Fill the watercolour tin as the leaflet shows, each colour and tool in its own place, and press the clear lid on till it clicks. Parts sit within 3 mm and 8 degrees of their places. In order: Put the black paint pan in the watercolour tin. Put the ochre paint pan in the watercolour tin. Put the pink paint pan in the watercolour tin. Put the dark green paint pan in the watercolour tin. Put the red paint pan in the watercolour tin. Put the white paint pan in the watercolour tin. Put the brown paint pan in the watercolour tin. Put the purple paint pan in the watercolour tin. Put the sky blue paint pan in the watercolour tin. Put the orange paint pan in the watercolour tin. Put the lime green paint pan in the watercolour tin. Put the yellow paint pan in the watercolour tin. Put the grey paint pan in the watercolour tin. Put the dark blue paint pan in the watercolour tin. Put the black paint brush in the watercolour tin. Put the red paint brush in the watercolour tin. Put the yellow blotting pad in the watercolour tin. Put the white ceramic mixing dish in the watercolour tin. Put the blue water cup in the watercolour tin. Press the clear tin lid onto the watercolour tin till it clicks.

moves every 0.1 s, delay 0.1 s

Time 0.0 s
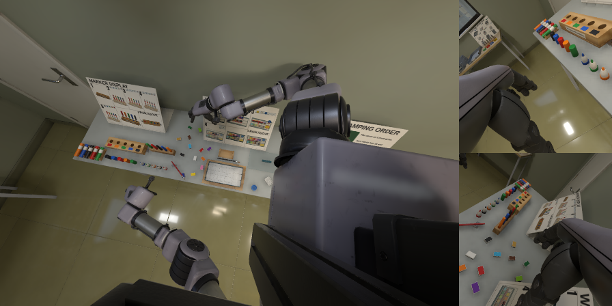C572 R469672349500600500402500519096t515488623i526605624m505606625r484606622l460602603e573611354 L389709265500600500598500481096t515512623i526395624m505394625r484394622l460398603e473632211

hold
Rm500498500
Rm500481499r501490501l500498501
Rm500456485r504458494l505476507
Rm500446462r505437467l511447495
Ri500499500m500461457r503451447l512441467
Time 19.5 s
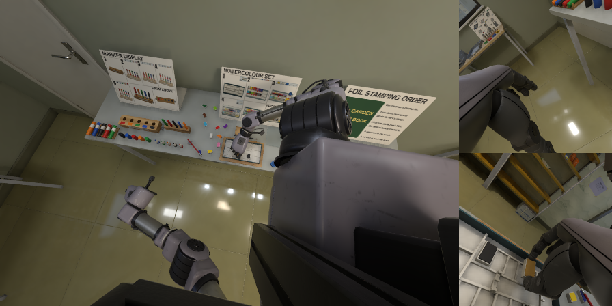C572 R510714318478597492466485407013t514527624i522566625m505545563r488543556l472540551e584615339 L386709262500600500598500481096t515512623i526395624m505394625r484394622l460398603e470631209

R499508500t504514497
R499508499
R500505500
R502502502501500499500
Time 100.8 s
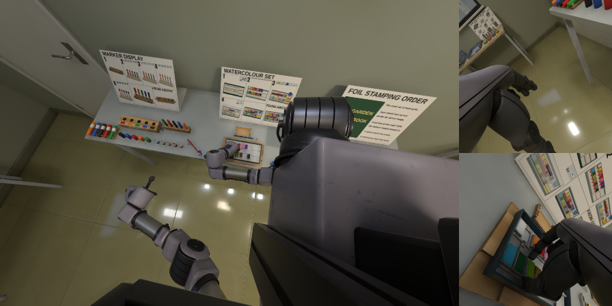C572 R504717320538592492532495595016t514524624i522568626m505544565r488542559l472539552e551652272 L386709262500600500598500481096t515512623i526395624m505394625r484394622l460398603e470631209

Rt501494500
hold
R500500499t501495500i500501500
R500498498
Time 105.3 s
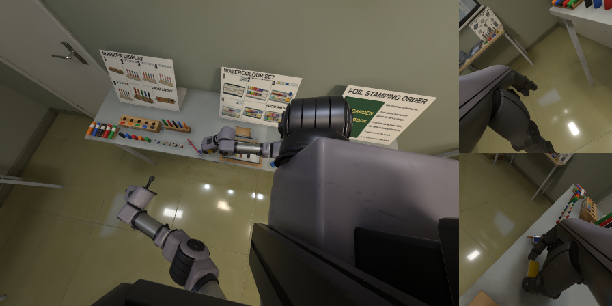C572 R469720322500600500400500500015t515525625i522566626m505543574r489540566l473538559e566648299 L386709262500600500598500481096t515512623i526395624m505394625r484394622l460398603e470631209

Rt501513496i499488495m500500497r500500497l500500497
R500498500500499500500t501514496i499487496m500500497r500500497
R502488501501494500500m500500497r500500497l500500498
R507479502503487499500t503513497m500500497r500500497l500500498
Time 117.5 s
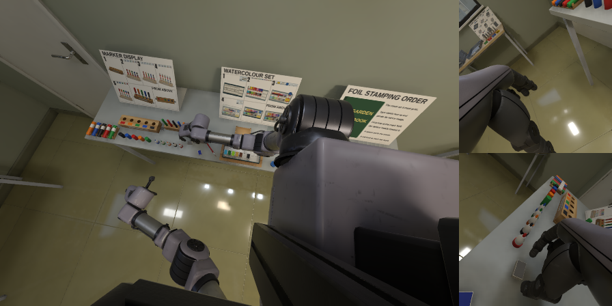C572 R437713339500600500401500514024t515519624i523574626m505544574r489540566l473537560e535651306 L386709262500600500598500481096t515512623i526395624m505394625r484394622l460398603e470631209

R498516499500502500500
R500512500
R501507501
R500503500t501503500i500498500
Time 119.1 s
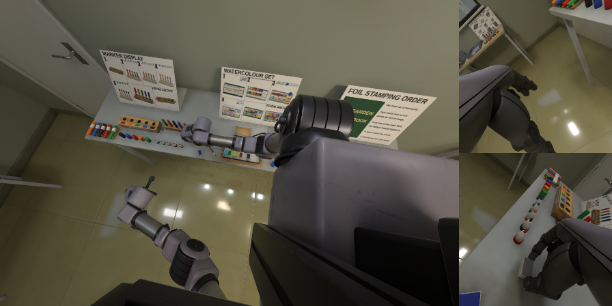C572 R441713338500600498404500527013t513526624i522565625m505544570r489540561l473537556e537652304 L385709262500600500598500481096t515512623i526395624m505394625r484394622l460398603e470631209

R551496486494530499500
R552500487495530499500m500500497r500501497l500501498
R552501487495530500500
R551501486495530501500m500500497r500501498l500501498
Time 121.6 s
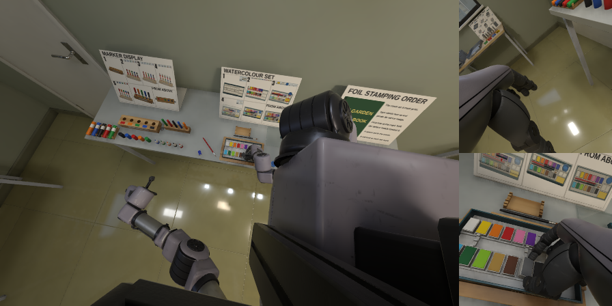C572 R524717316465593495536519591014t514526624i522565625m505545562r488543556l472539551e597628267 L386709262500600500598500481096t515512623i526395624m505394625r484394622l460398603e470631209

R496501502500498480500
R495501500504499479500t503510498i499491498l500501500
R496501499503499486500t501504499i500498499
Rt500501500i500501500l500499500
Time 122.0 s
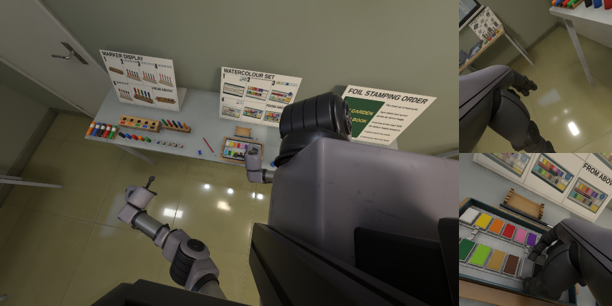C572 R523718316489599495538509592015t514525625i522564625m505545562r488543556l472540551e588635266 L385709262500600500598500481096t515512623i526395624m505394625r484394622l460398603e470631209

R501501500500500498500t499500500i500501500l500499500
Rt500500499i500501500
Rt500499500i500502500
Rt500497500i500504500
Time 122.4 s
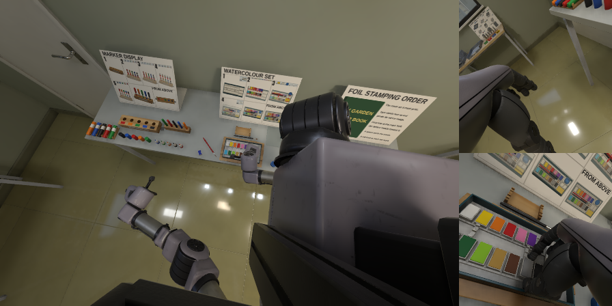C572 R523718316494600496538506592016t514524624i522566625m505545562r488543556l472539551e586637265 L385709262500600500598500481096t515512623i526395624m505394625r484394622l460398603e470631209

Rt500495500i500505500
Rt500494500i500503500
hold
Rt500495500
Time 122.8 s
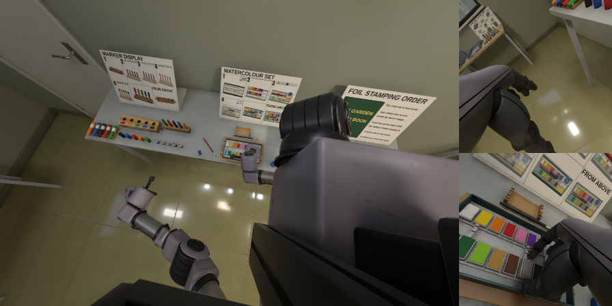C572 R523718316494600496538506592020t514522624i523571625m505545562r488543556l472539551e586637265 L386709263500600500598500481096t515512623i526395624m505394625r484394622l460398603e470631209

R499498499t499495500
R499496499t499494501
R500497499
hold
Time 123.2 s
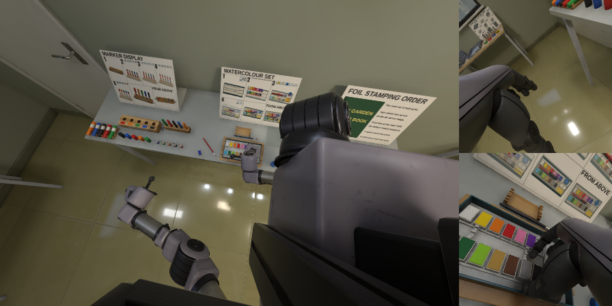C572 R523717316494600496538506592022t514521624i523571625m505545562r488543556l472539551e586637265 L386709263500600500598500481096t515512623i526395624m505394625r484394622l460398603e470631209

hold
R492492500500498500500t499495500
R481486501500496500500t499493500i500502500m500499503r500499502l500500502
R465489502501492500500t500496500i500503500m500498507r500499505l500499505
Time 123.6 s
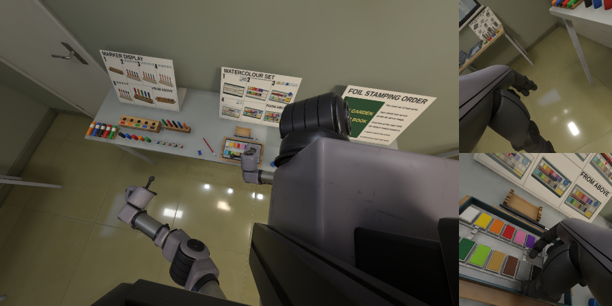C572 R522715317494600496537506593024t514519625i523571625m505545562r488543556l472539551e586637265 L386709262500600500598500481096t515512623i526395624m505394625r484394622l460398603e470631209

R453496503501490499500t501501500m500499509r500499506
R447500504501488499500t501504500r500499506l500499505
R445500504501488499500m500501504r500499505
R446500504501488499500m500500503l500500503
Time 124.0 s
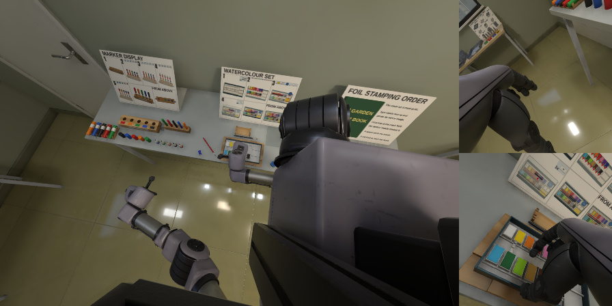C572 R504713318496600496523504597027t514517625i523574625m505543571r489541562l473538557e574644265 L385709262500600500598500481096t515512623i526395624m505394625r484394622l460398603e470631209

R447500504501488499500r500499502l500500501
R446500504502488499500
R447500503502488500500
R448500503501488500500
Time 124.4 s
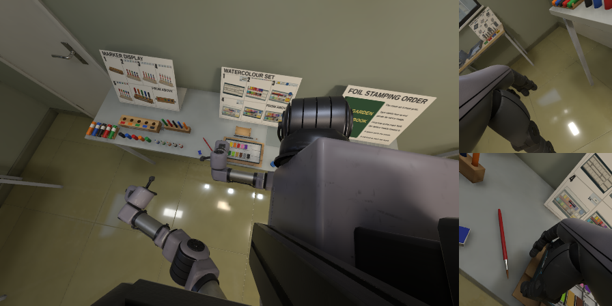C572 R481713320499600498506502600025t515518624i523574625m505543574r489540566l473538559e555650267 L386709262500600500598500481096t515512623i526395624m505394625r484394622l460398603e470631209

R449500504501488500500
R455499504501490500500
R465499502501492500500
R480500501
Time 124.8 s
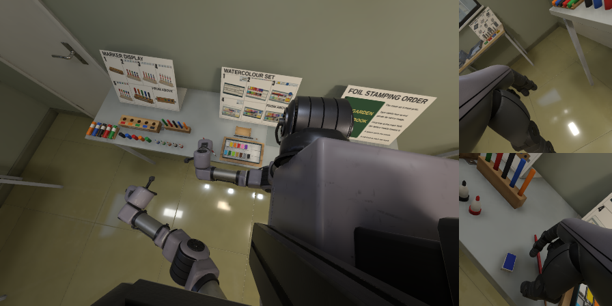C572 R459713321500600500489500599025t515519624i523574625m505543574r489540566l473538559e539653271 L385709262500600500598500481096t515512623i526395624m505394625r484394622l460398603e470631209

hold
hold
hold
R500508500
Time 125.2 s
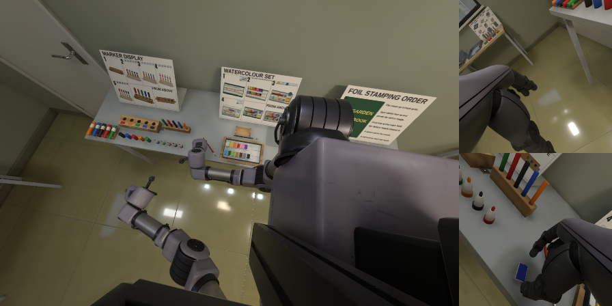C572 R454713321500600500485500599025t515519624i523574625m505543574r489540566l473538559e535653271 L386709262500600500598500481096t515512623i526395624m505394625r484394622l460398603e470631209

R500516500
R500516500
R500512501
R500507501
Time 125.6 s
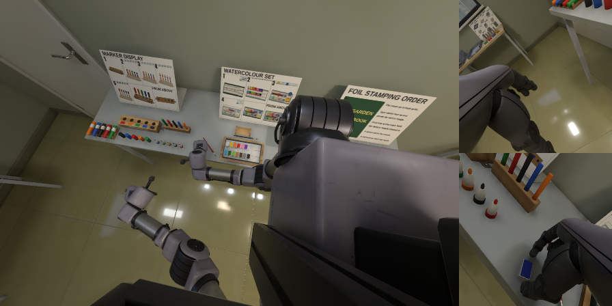C572 R454718321500600500485500599025t515519624i523574625m505543574r489540566l473538559e534653272 L386709262500600500598500481096t515512623i526395624m505394625r484394622l460398603e470631209

R500503500
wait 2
Rt500502500i500499500
Rt500505500i499495500
Rt500509500i499492500
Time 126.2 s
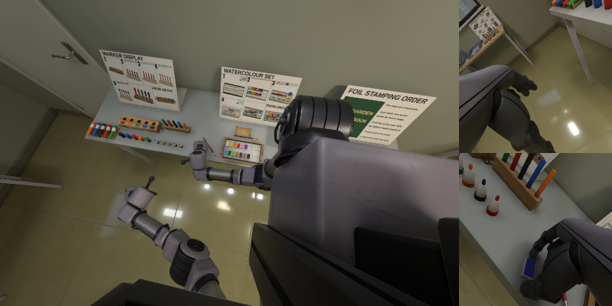C572 R454720321500600500485500599024t515519624i523574625m505543574r489540566l473538559e534653273 L386709262500600500598500481096t515512623i526395624m505394625r484394622l460398603e470631209

Rt500507500i499491500
Rt501504499i500496499
Rt501508498i499493498m500500497r500501498l500500498
Rt501513496i499489496r500500497
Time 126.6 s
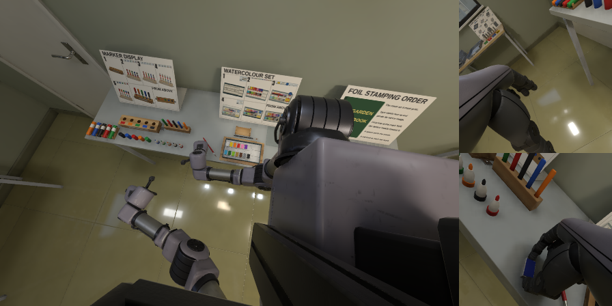C572 R454720321500600500485500599015t515525625i522567626m505543574r489540566l473538559e534653273 L386709262500600500598500481096t515512623i526395624m505394625r484394622l460398603e470631209

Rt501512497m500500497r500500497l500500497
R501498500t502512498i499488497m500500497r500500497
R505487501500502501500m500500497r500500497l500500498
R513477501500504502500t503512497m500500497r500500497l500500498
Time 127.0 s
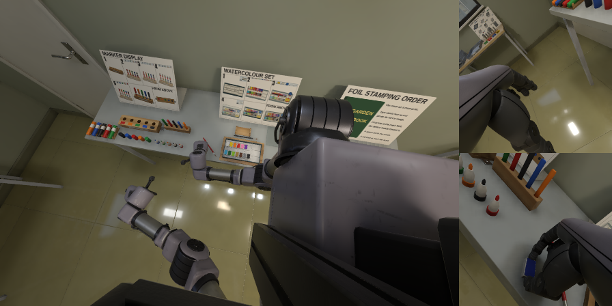C572 R454720321500600500485500599013t514527624i522566625m505543570r489540562l473538556e534653273 L386709262500600500598500481096t515512623i526395624m505394625r484394622l460398603e470631209

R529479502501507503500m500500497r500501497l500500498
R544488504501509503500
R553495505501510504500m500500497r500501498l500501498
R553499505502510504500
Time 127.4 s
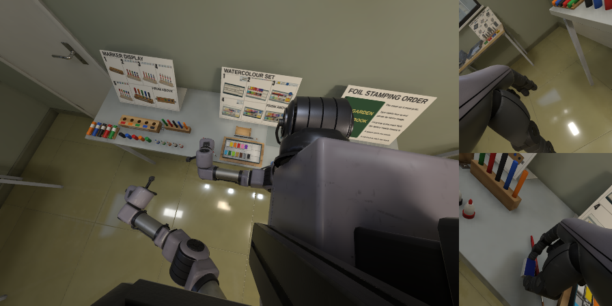C572 R465712322495600501494499600013t514527624i522566625m505543566r488541558l473538554e546652270 L386709262500600500598500481096t515512623i526395624m505394625r484394622l460398603e470631209

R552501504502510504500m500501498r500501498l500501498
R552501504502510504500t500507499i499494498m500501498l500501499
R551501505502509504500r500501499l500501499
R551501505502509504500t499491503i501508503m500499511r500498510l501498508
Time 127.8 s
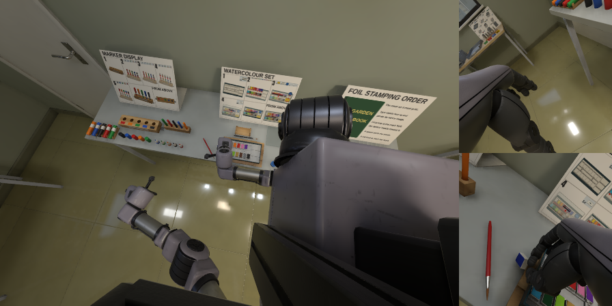C572 R488711324489599505510496599000t516539621i521554622m505544564r488542556l472539552e566648269 L386709262500600500598500481096t515512623i526395624m505394625r484394622l460398603e470631209

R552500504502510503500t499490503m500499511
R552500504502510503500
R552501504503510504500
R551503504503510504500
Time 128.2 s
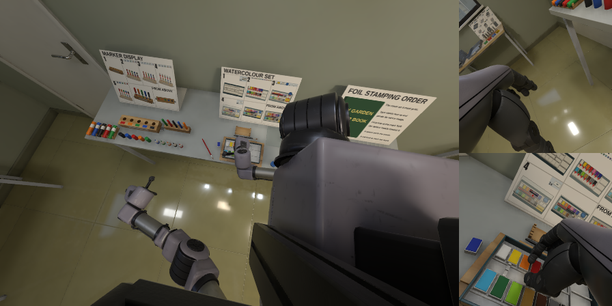C572 R510711327485598509524495597006t515531624i522562625m505543573r489540566l473537559e584639271 L386709262500600500598500481096t515512623i526395624m505394625r484394622l460398603e470631209

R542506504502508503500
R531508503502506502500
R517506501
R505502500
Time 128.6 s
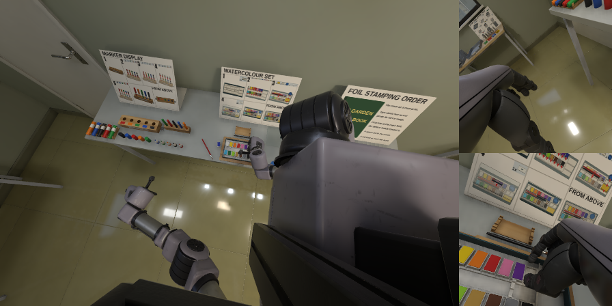C572 R528713329481597515536492593007t515530624i522562625m505543574r489540566l473537559e596631273 L386709263500600500598500481096t515512623i526395624m505394625r484394622l460398603e470631209

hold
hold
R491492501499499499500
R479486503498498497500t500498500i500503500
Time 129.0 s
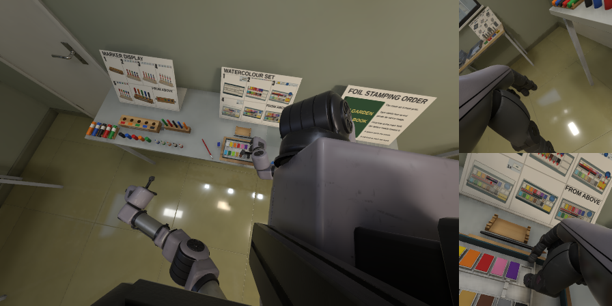C572 R530714329481597516536492593008t515530624i522562625m505543574r489540566l473537559e596630273 L386709262500600500598500481096t515512623i526395624m505394625r484394622l460398603e470631209

R462490505497496495500t500494500i500506500
R448496507495494494500t500491500i501509500
R443499508495493494500t500491500i501509501
R443500508495493493500
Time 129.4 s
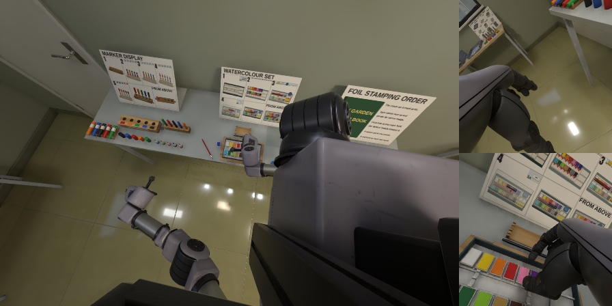C572 R515710330486599510530495595016t515525624i522568625m505543574r489540566l473537559e587638275 L386709262500600500598500481096t515512623i526395624m505394625r484394622l460398603e470631209

R445501508496493493500i500503500
R445501508496493493500
R454506506496494494500
R467510504498496496500
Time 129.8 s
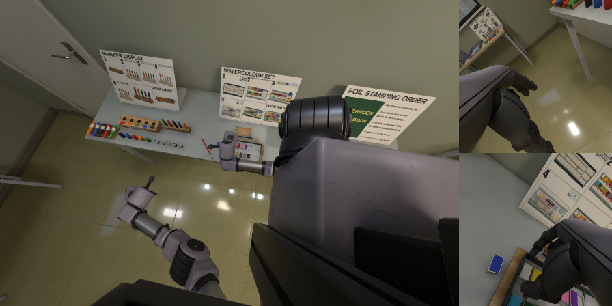C572 R491711334496600502520499598024t515519624i523574625m505543574r489540566l473537559e564650280 L386709262500600500598500481096t515512623i526395624m505394625r484394622l460398603e470631209

R483507502499498498500
R495502501
hold
hold
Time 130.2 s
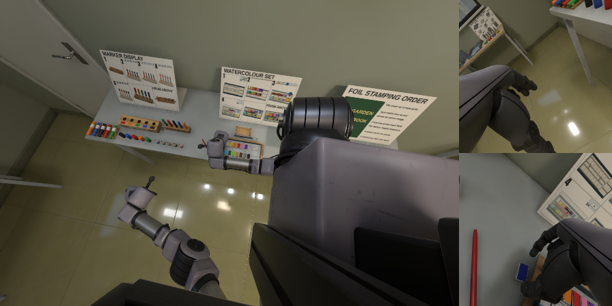C572 R482713335500600500516500599024t515519624i523574625m505543574r489540566l473537559e554652282 L386709262500600500598500481096t515512623i526395624m505394625r484394622l460398603e470631209

R500508500500498500500
R500515501500497500500
R501515501
R501512500
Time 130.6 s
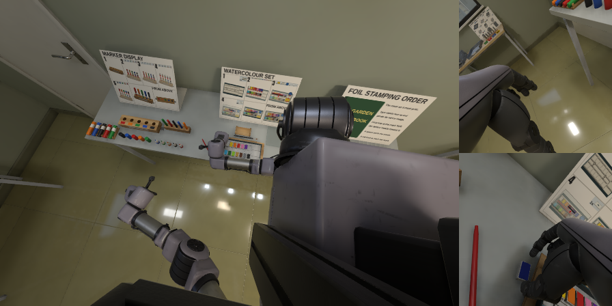C572 R482717335500600500514500599024t515519624i523574625m505543574r489540566l473537559e554652282 L386709262500600500598500481096t515512623i526395624m505394625r484394622l460398603e470631209

R500507500
R500503500
hold
hold
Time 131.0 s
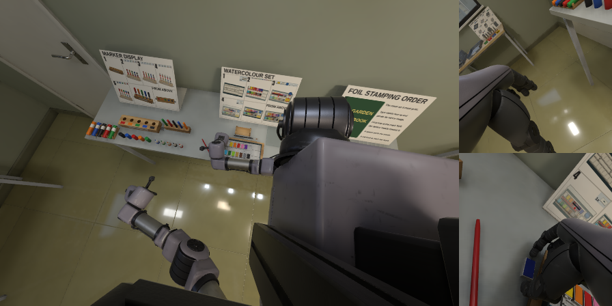C572 R483720335500600500513500599024t515519624i523574625m505543574r489540566l473537559e554652282 L386709262500600500598500481096t515512623i526395624m505394625r484394622l460398603e470631209

Rt500502500i500499500
Rt500506500i499496500
Rt500509500i499492500
Rt500505500i499490500
Rt500504500i499496500
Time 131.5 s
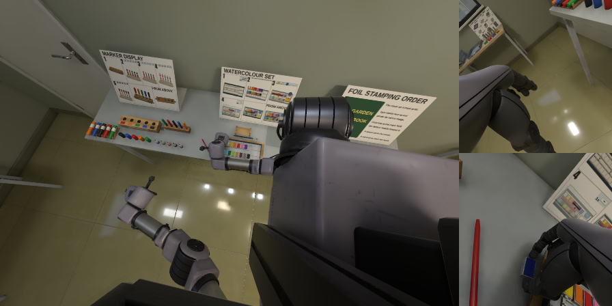C572 R483720335500600500513500599015t515526624i522568626m505543574r489540566l473537559e554652282 L386709262500600500598500481096t515512623i526395624m505394625r484394622l460398603e470631209

Rt501502499
Rt501508498i500495498m500500499r500500498l500501499
Rt501512497i499489497m500500497r500500497l500500497
R500498500t501512497i499488496r500500497
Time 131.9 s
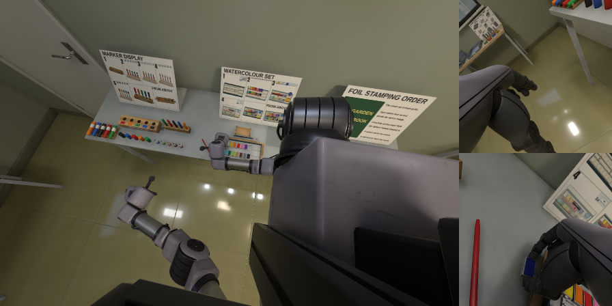C572 R483720335500600500513500599013t515527624i522567625m505543573r489540565l473538559e554652282 L386709262500600500598500481096t515512623i526395624m505394625r484394622l460398603e470631209

R502486499501501501500t502512497i499488496m500500497r500500497l500500498
R507474499502502502500m500500497r500500497l500500498
R523473497502504504500m500500497r500500497l500500498
R538480495502506505500m500500497r500500497l500500498
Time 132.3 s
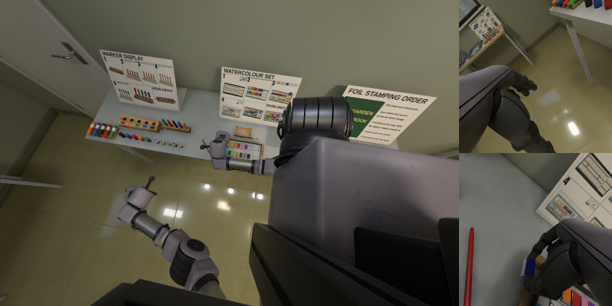C572 R485713335498600502515499599013t514527624i522566625m505544569r489540561l473537556e557652281 L385709262500600500598500481096t515512623i526395624m505394625r484394622l460398603e470631209

R548489493503506505500
R550496492504506505500m500500497r500501497l500501498
R550500492504506505500
R551501493504507506500m500500497l500501498
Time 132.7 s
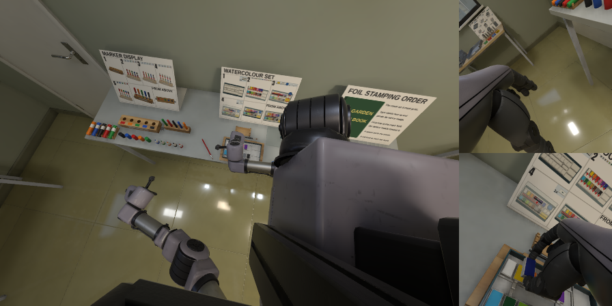C572 R505708332490599507525496597013t514527624i522566625m505544566r488541558l473538553e576645277 L385709262500600500598500481096t515512623i526395624m505394625r484394622l460398603e469631209

R550503493503506506500m500501498r500501499
R549506493503506505500
R537512495503505504500m500501499r500502499l500501499
R524517496503504503500
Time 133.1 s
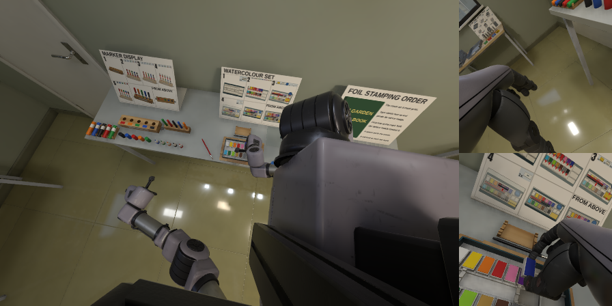C572 R526710329483598513534493594013t514527624i522566625m505544563r488542556l473539552e594633274 L386709262500600500598500481096t515512623i526395624m505394625r484394622l460398603e469631209

R512512498
hold
hold
hold
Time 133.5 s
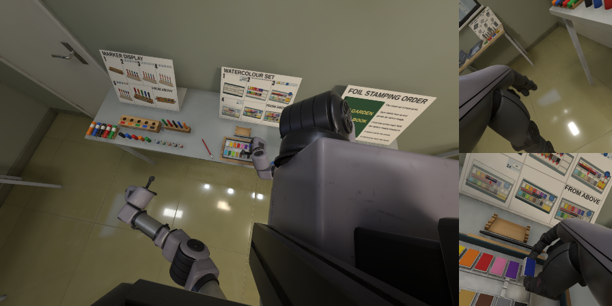C572 R530714329481597516536492593013t514527624i522566625m505545563r488543556l472540551e596630273 L386709262500600500598500481096t515512623i526395624m505394625r484394622l460398603e470631209

R500501499500502500500
R499502499499503500500
R499505499499502500500
R499507500
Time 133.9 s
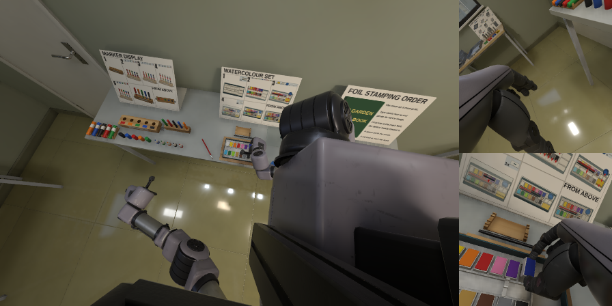C572 R530715328482597515539493592013t514527624i522566625m505545563r488543556l472540551e596631273 L386709262500600500598500481096t515512623i526395624m505394625r484394622l460398603e470631209

R500507500
R500505500t504513497l500501500
R501503499500500499500
R502501498498500497500
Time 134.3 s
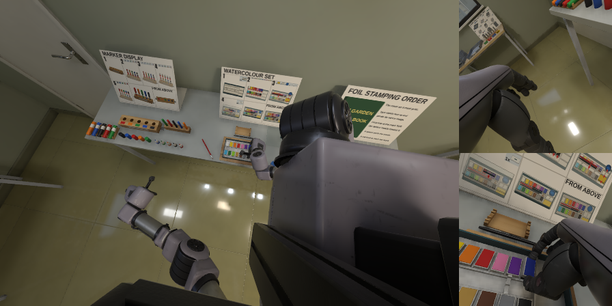C572 R530717328482597515539493592013t515527624i522566625m505545563r488543556l472540551e594632273 L386709262500600500598500481096t515512623i526395624m505394625r484394622l460398603e470631209

R500501499494501491500
R497501502491502486500t501509498i499491498
R496501502493501489500t500503499i499497499
Rt500499500i500501500
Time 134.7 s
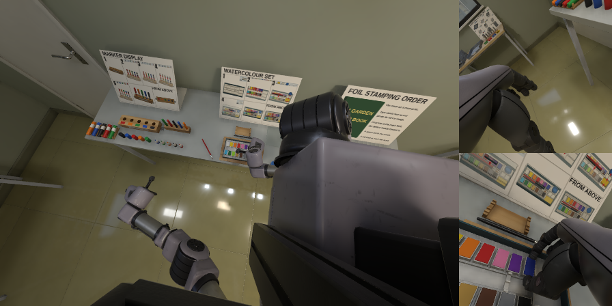C572 R530718328496600507540496592014t515527624i522567625m505545563r488543556l472540551e591635274 L385709262500600500598500481096t515512623i526395624m505394625r484394622l460398603e470631209

hold
Rt501499500i500501500
Rt501499500i500501500
Rt500497500i500503500
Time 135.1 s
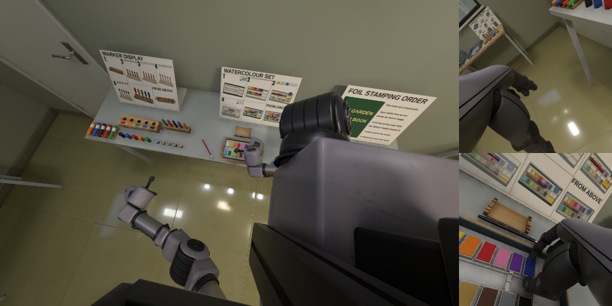C572 R530718328498600506539496592016t515525624i522567625m505545563r488543556l472540551e590636275 L386709262500600500598500481096t515512623i526395624m505394625r484394622l460398603e470631209

Rt500498500i500504500
hold
Ri500504500
hold
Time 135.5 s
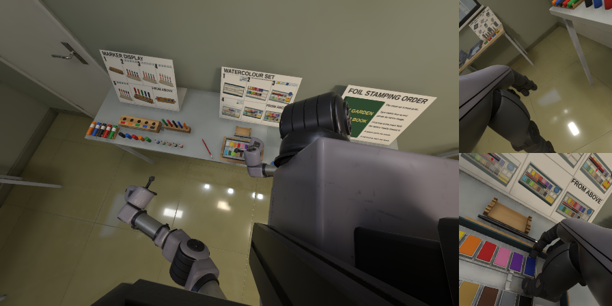C572 R530718328498600506539496592018t515523624i522568625m505545563r488543556l472540551e590636275 L386709262500600500598500481096t515512623i526395624m505394625r484394622l460398603e470631209

R501498500i500504501
R501496500i500504501
Ri500504501
hold
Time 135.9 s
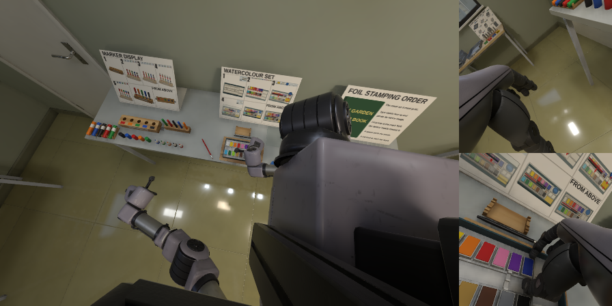C572 R530717328498600506540496592020t515523624i523571625m505545563r488543556l472540551e590636275 L386709262500600500598500481096t515512623i526395624m505394625r484394622l460398603e470631209

R499499501
Ri500502500
R499498502500501500500i500501500
R497492507500505500500
